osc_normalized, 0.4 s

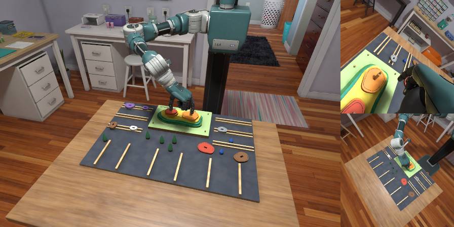R 532 -142 119, -1 -2 -100, 4 100 -2, 53, tips 15 0 124, 15 93 125, 6 43 74, -10 40 66, -21 39 60. Camera 1282 -31 667, -78 -17 -60, -21 98 0

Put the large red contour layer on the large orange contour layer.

[0.313, 0.356, -0.007, 0.003, -0.008, -0.225, -0.11, 0.000, 0.000, 0.000, 0.000, 0.000, 0.000, 0.000, 0.000, 0.000, 0.000, 0.000, 0.000, 0.000, 0.000, 0.000]
